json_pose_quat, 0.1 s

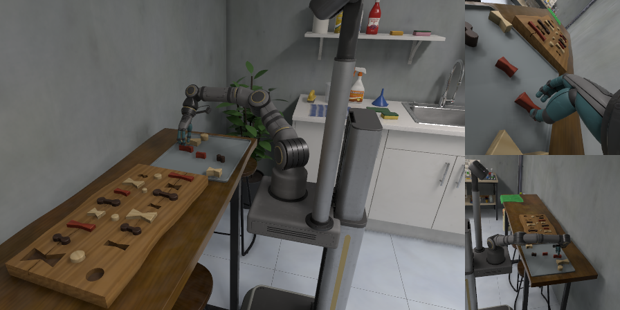R 526 -126 48, 0 0 -100, 17 99 0, 25, tips 13 21 104, 20 58 106, 5 58 105. Base. Camera -4 1012 580, 24 -87 -43, -96 -27 1
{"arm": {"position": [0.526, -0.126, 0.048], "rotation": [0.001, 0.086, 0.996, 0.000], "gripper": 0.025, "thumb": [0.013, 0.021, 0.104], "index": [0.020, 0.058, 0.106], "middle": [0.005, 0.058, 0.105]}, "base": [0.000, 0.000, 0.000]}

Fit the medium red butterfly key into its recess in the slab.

{"arm": {"position": [0.525, -0.125, 0.027], "rotation": [0.000, 0.093, 0.996, 0.000], "gripper": 0.016, "thumb": [0.013, 0.024, 0.104], "index": [0.020, 0.053, 0.105], "middle": [0.005, 0.054, 0.105]}}
